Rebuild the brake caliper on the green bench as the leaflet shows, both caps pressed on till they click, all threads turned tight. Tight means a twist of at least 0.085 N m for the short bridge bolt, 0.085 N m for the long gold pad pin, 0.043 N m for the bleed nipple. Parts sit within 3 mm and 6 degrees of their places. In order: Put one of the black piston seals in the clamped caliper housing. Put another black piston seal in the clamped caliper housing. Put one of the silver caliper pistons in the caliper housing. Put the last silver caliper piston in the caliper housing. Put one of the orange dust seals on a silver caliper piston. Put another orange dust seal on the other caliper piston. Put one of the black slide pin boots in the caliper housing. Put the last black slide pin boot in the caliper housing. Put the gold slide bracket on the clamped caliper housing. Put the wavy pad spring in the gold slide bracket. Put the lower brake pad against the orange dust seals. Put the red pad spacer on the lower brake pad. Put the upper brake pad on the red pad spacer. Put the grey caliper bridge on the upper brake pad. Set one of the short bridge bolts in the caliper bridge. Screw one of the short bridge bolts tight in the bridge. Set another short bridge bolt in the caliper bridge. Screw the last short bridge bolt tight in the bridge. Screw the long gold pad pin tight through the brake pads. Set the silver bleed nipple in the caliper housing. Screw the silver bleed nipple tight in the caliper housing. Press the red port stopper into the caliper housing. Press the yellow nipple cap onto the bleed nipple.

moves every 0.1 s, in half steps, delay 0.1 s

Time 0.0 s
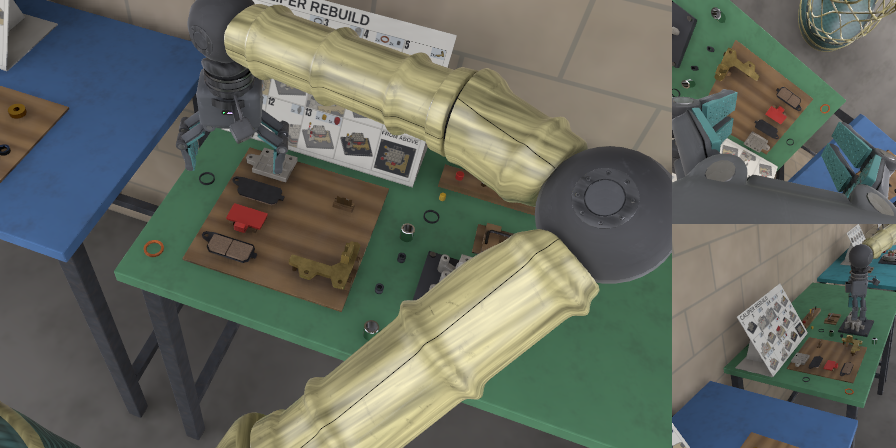C552 R474676415500600500400500499112e564605336

hold
R498500499
R494498498499500502500
R488496498499498504500
R482496498498496506500
R476496496497496508500e493494502
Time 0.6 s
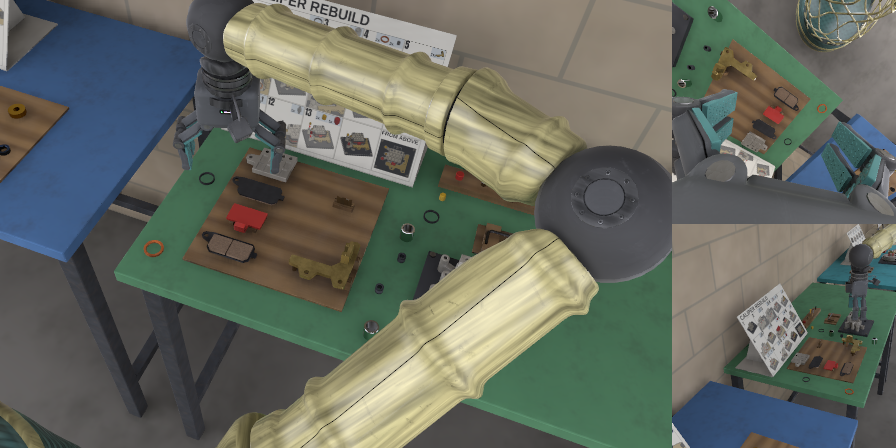C552 R472676415497600499400497498112e563605337

R468494494499496510500e491492501
R460490493498494512500e492492504
R454488493497494516500e491492508
R448488493496492520500e489492507
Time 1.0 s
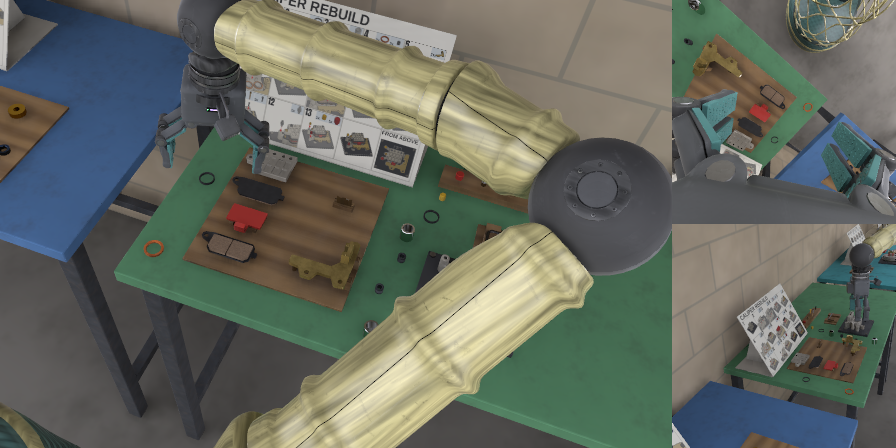C552 R464674413488599497401488494112e561603338

R442484491495492521500e489492507
R436480489497492522500e487492508
R428474488496492524500e486490510
R422472488497492528500e484490511
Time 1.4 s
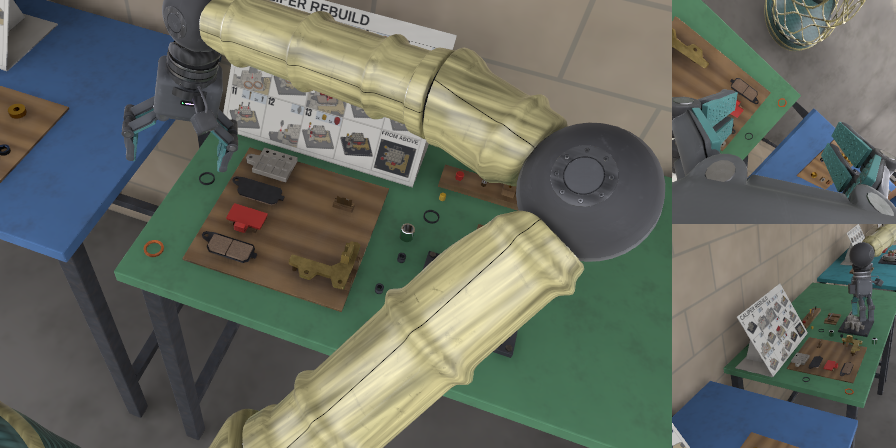C552 R450670411473596493405472489112e558600340

R419468490496492530500e484490511
R415464488496492532500e483490513
R410458487497494533500e481488513
R407452488497496535500e479488512
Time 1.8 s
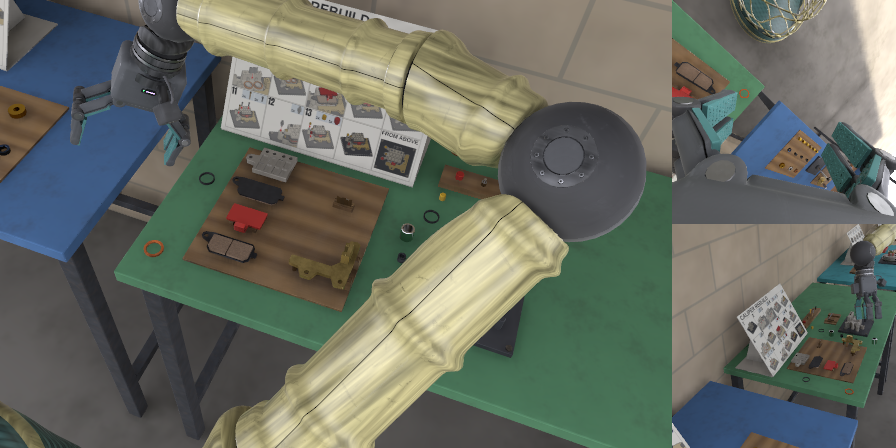C552 R435663409455589489412454485112e555598341

R406448490496496537500e478490514
R405442493498498537500e478490516
R403438495498500537500e476488515
R402434497497502539500e475488517
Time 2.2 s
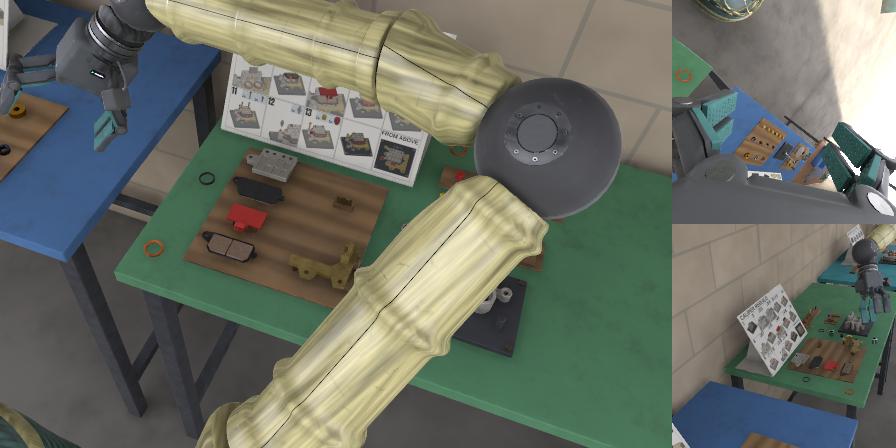C552 R412650407432572486429431484112e547594345

R405430500499504540500e475490517
R408428505499508540500e473488516
R410428510498510537500e471490518
R411428512499512535500e470490520
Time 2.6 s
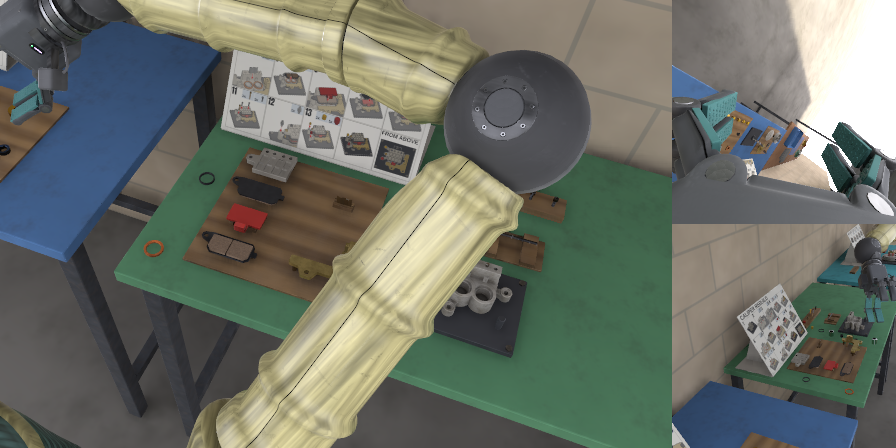C552 R394637407417554488447416487112e542591348

R416430516497516535500e470490520
R422432520497520533500e470490520
R427436524496522530500e468492519
R432442528496522526500e466492520
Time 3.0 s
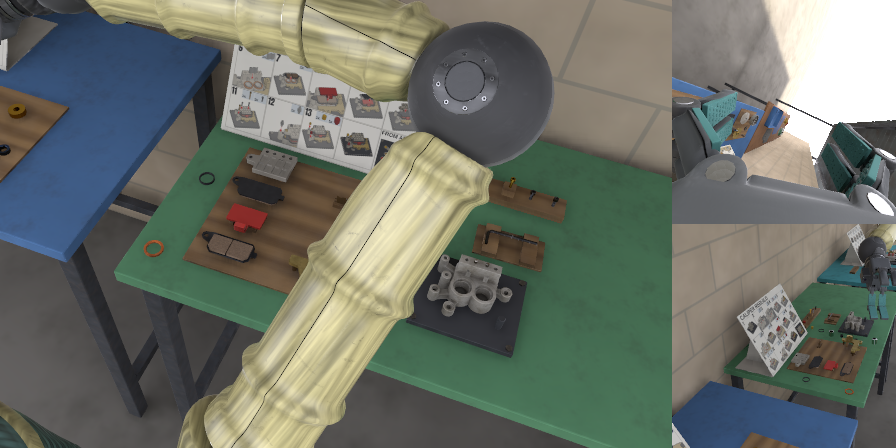C552 R374620412405531500469405496112e532587352

R435450531494524523500e464494520
R439458532492526518500e464494520
R443468532491528514500e463494521
R448476529490528511500e465494522
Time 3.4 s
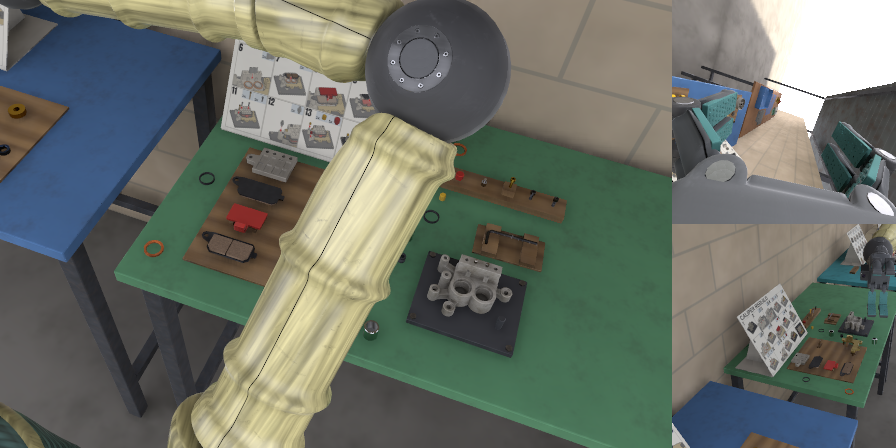C552 R361611419403519516482402506112e523584356

R451488528487528506500e465496522
R454498525487528502500e463498521
R459508520485526499500e463500521
R462520513483524494500e463500521
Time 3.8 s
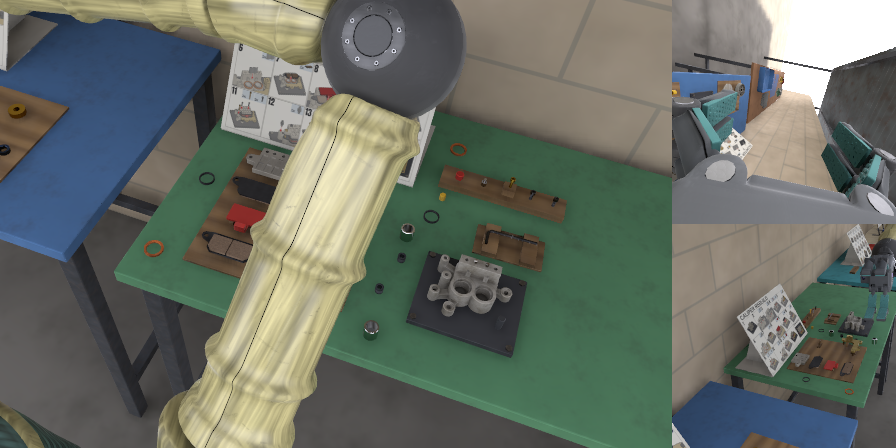C552 R351611424407520532486403519112e514582359

R463526509482522490500e463500521
R465536499480520485500e461498521
R470542494479518482500e460498518
R476548490479516482500e459496514
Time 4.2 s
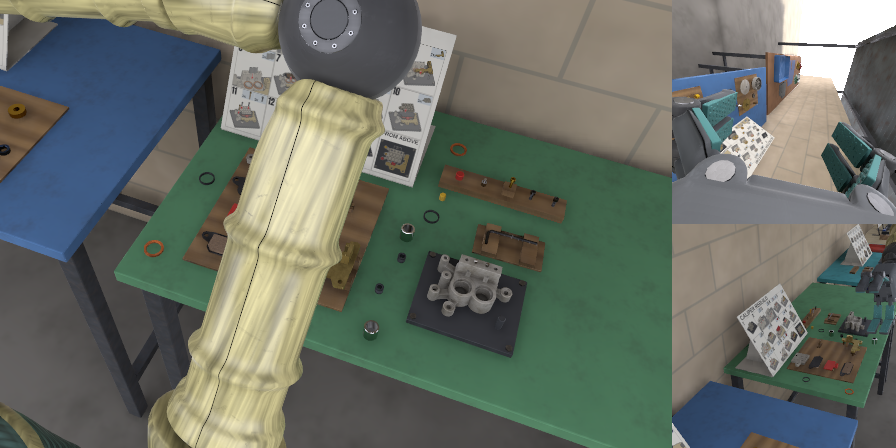C552 R345617425415532541481408533112e508581362

R479554487475514479500e458496511
R487560487473516474500e456496511
R496566492470518471500e458498513
R509568499468520470500e459500514
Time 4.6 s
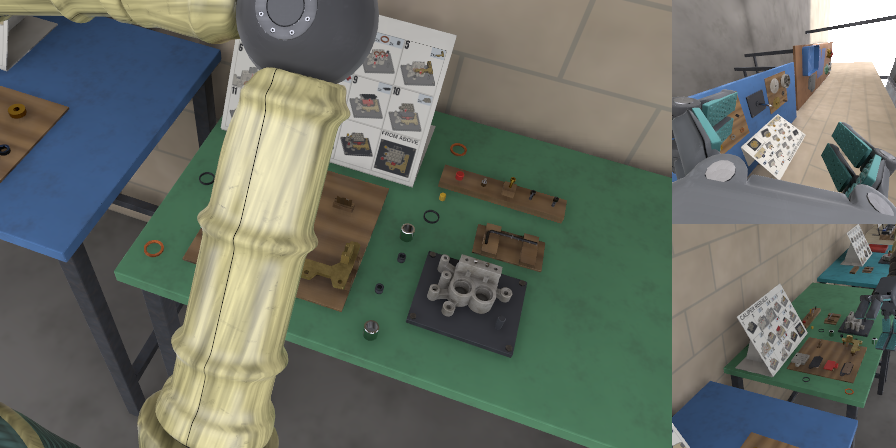C552 R341629422427554542472420553112e499581365

R520568504468520470500e462502513
R530564510470522471500
R537556510470522471500
R540548511472524471500
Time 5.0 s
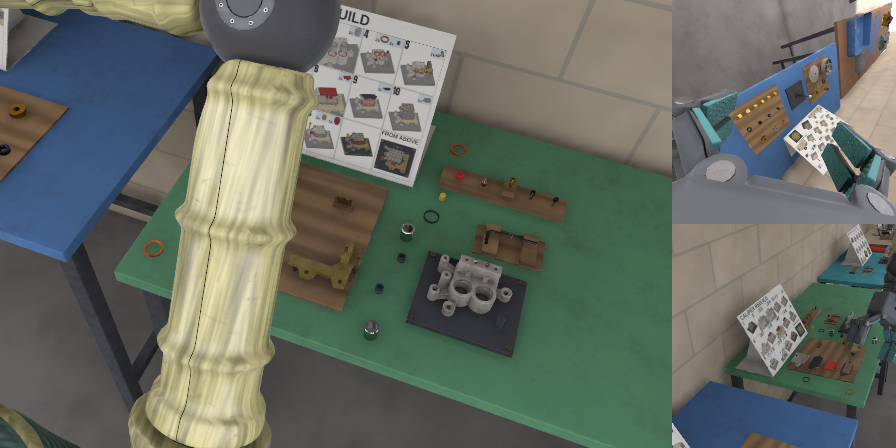C552 R347645424450579535467445577112e490582369

R540544511473522472500
R539538509475520475500
R540532507477520475500
R539528503479518476500
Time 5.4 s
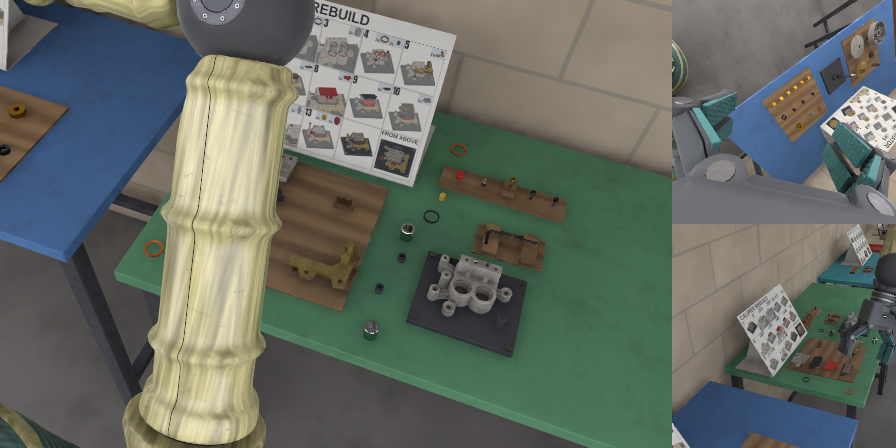C552 R356654426471593524471468590112e485583371

R536522499482516479500
R532518498483514482500
R530512498483514482500
R527510496484512484500
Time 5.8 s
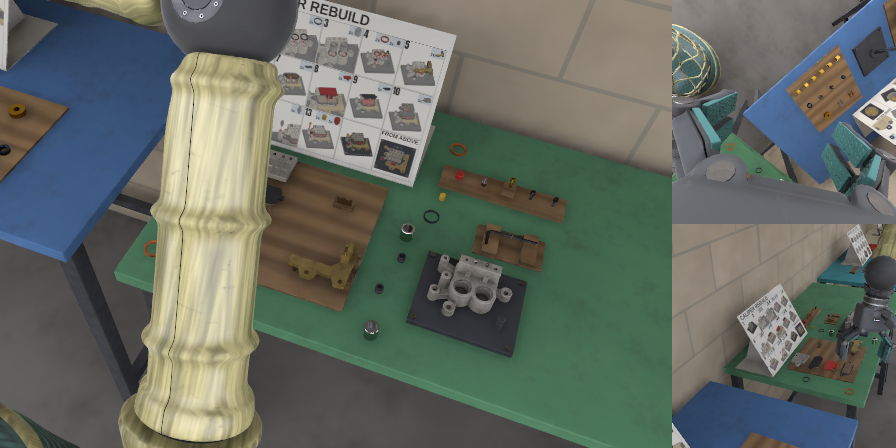C552 R363657425485598514477482596112e482583372

R521508494485510487500
R518506496487508487500
R516504495491506489500
R512504496492506491500
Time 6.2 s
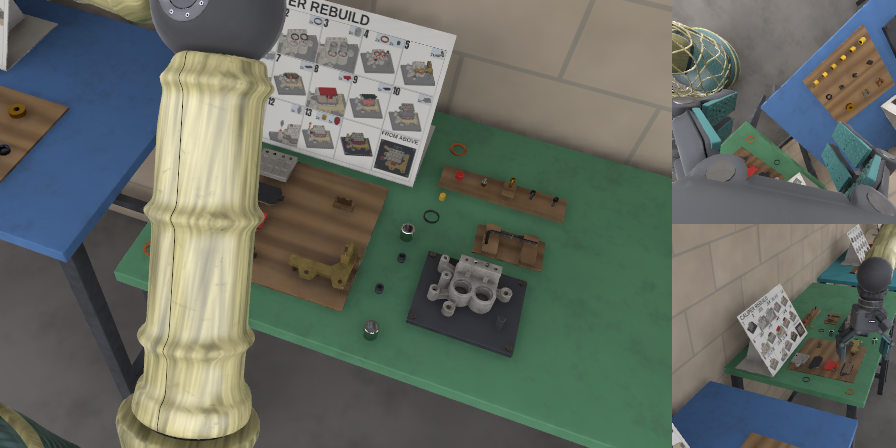C552 R368659424496600504483495598112e479584374

R509502497494504494500e490496499
R507502498496502494500
R503500497497502497500
hold
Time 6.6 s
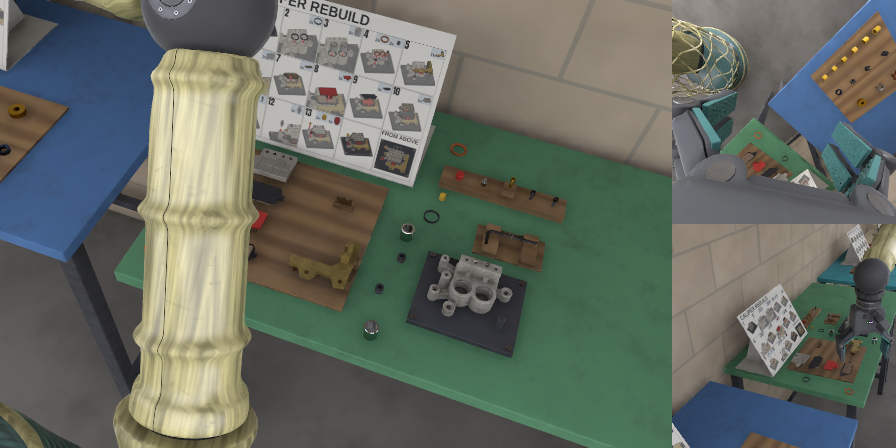C552 R369660423500600500486500599112e478584373

hold
R500500500
B502500495
B506500483
B511500469
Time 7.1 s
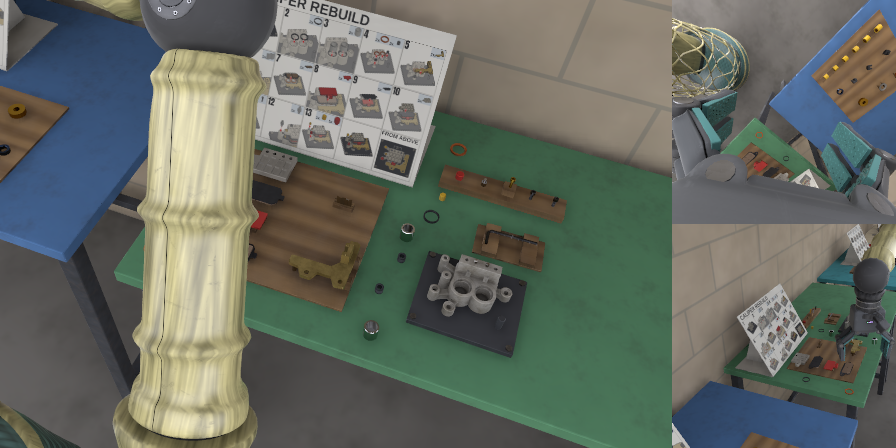C552 R371660424500600500487500599112e480584373

R506500502 B516499455
B520499443
R504500501 B523499435
R502500501 B525498430
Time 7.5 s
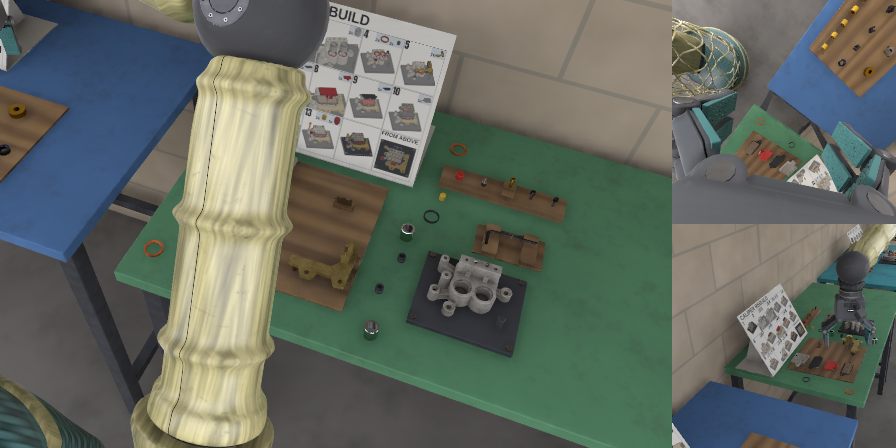C552 R395660436500600500501500600112e497584370

B526498427
B525498431
B524499436
B521499445
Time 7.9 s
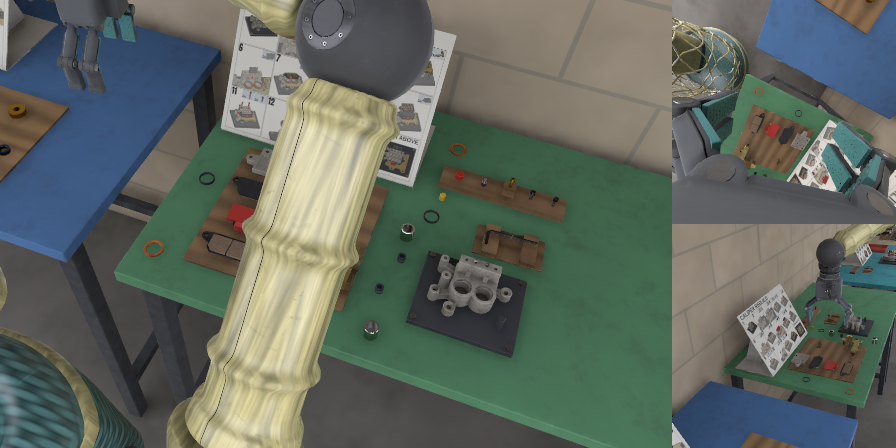C552 R433660448500600500523500597112e517584361

B516499454
B511499467
R495498496 B506500483
R492500499
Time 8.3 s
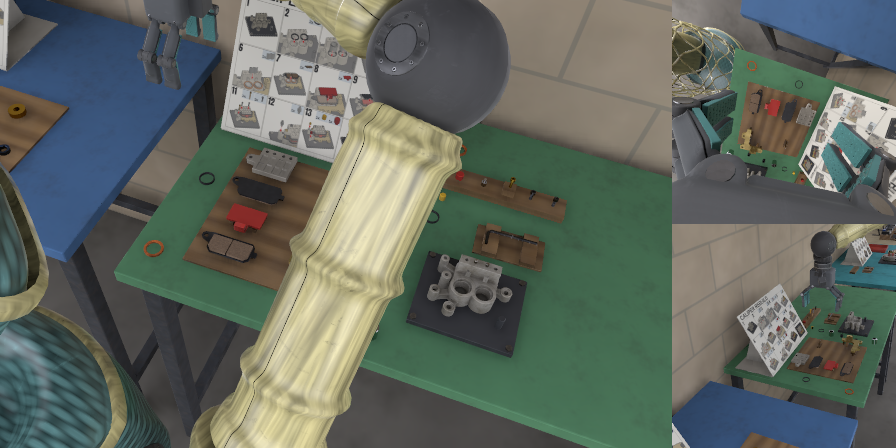C552 R455660450499600500534500594112e527584355

R493500502
hold
hold
hold
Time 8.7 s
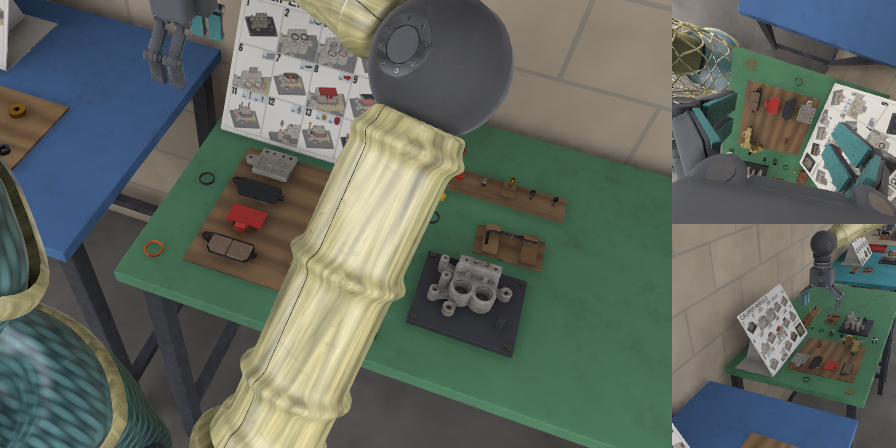C552 R455660450500600500534500594112e526584355

hold
R497522501500510500500
R496550505500524500482
R495580509500538500500
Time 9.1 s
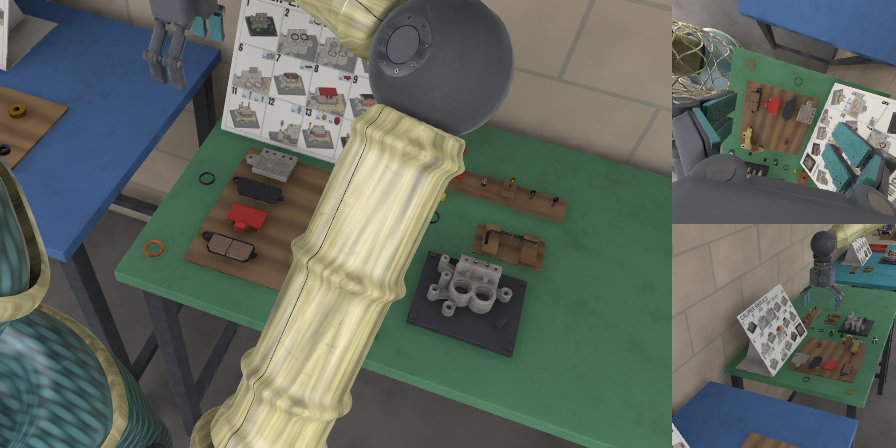C552 R454663451500600500539500592112e525584357

R492600512500548500460e469504523
R490614509500554500500e461506527
R490618509500556500471e458508532
R492620512502556501500e454512537
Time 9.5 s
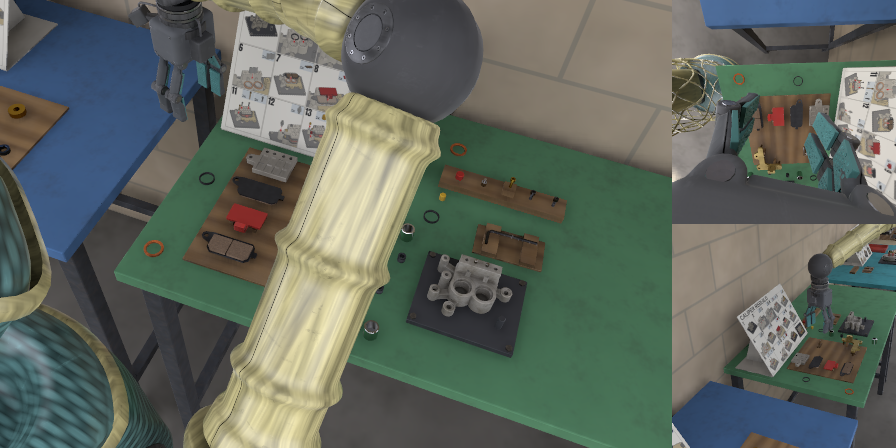C552 R452685453500600500570500572068e517586363

R492620512502556501467e451516540
R490618511502558501500e447522544
R490616509503558499475e470540551
R492612510501554498500e477546551
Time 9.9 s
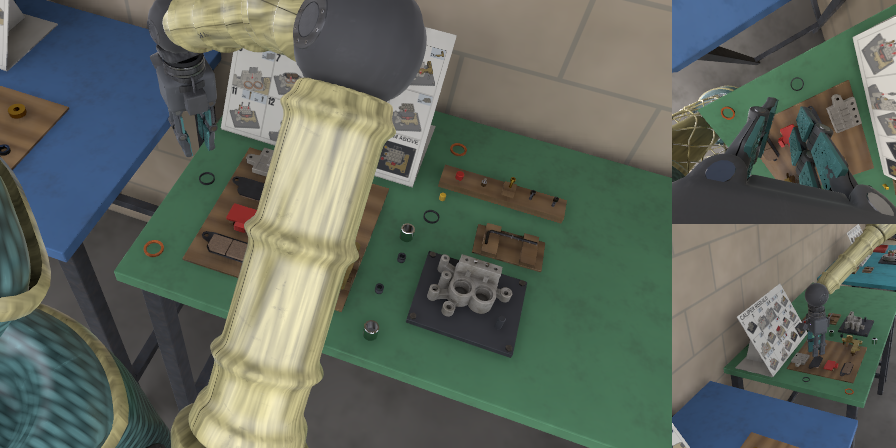C552 R450711456500600500593500536023e508592373

R494604511502548501500e477546549
R493578508502538501500e492540537
R492552504502526501500e496528526
R499524502502512501500e496512511
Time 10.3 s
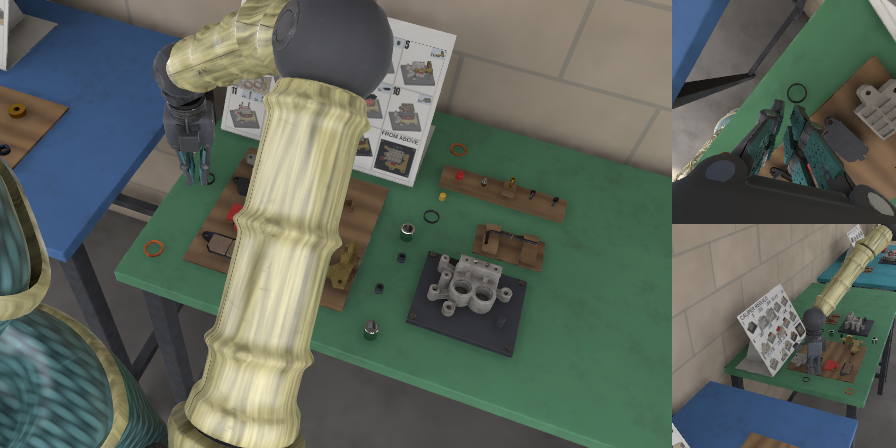C552 R449731458500600499600500504012e505600382

hold
hold
hold
R497512514
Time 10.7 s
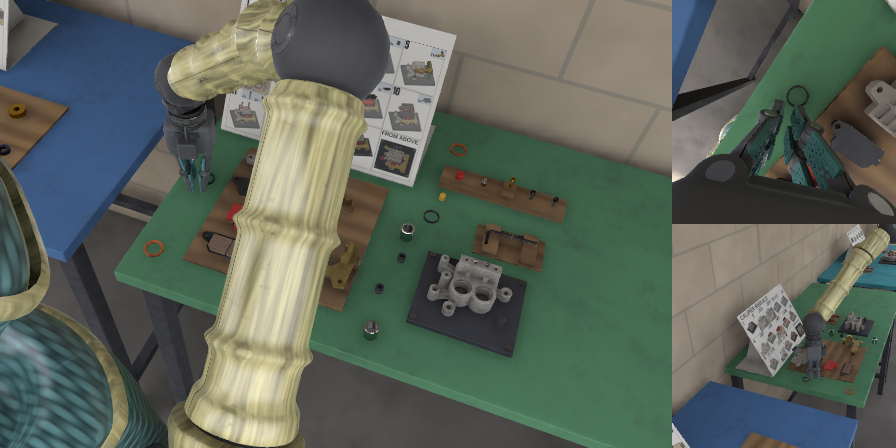C552 R449733458500600500600500501012e505601382

R496522526
R497524520
R499518508
R500516500
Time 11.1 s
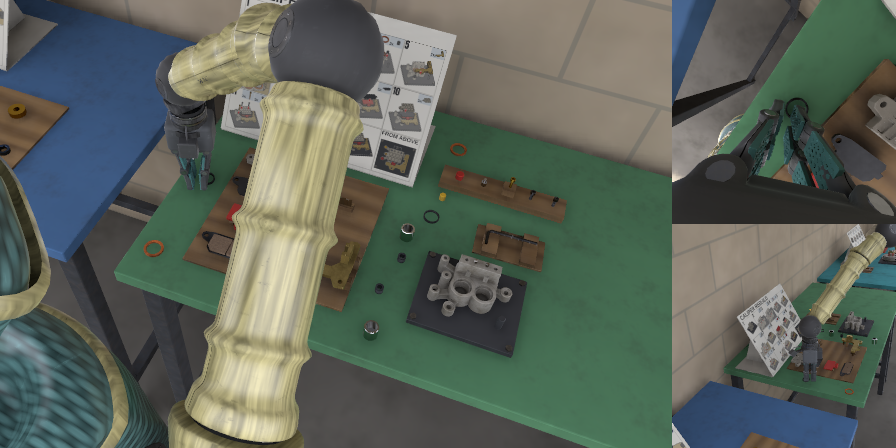C552 R448737462500600500600500501012e504605385

R498514499e508514507
R500510500e511512506
hold
hold
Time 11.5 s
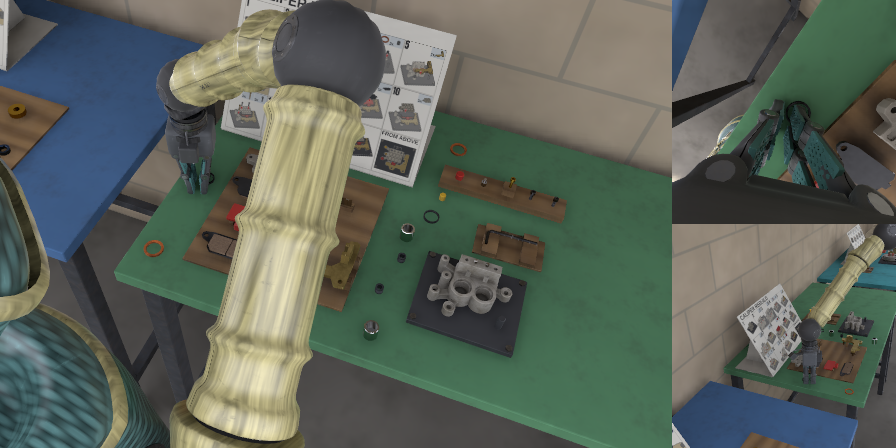C552 R448739462500600500600500501012e505607386

R498502499500500500488
hold
hold
hold
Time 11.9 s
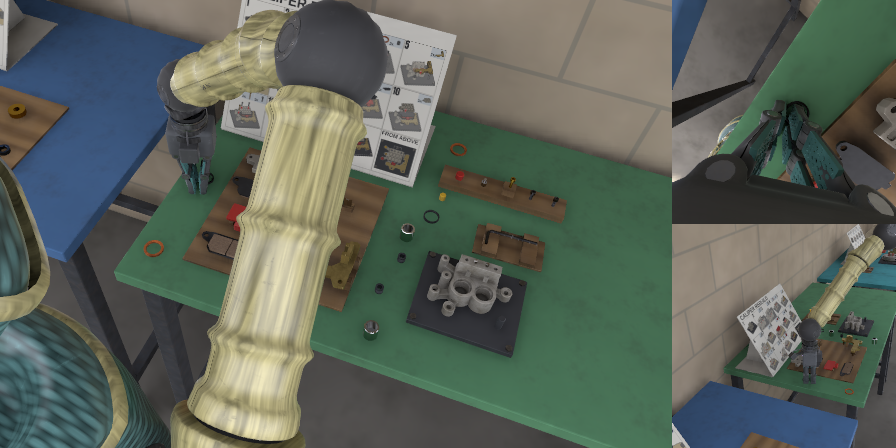C552 R448740462500600500600500501006e505607387

hold
hold
R500490500
R503476499
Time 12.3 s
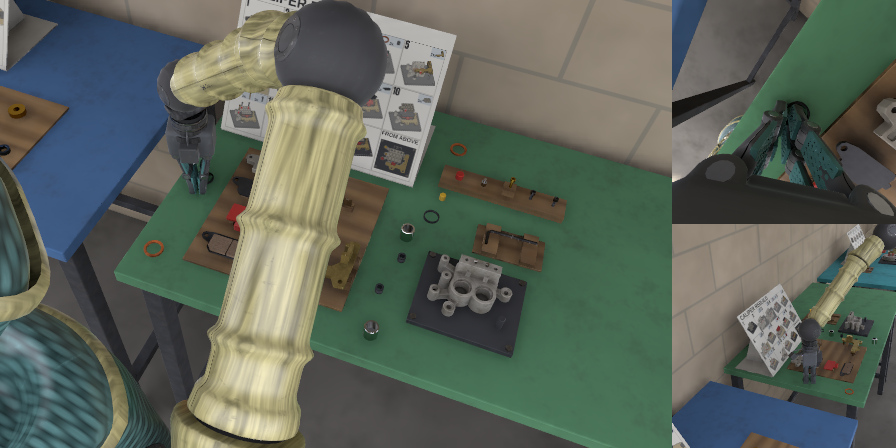C552 R448740461500600500600500501005e505607387

R516450491
R536436480500498500500
R569444464500486500500
R597464450498474499500e589474441
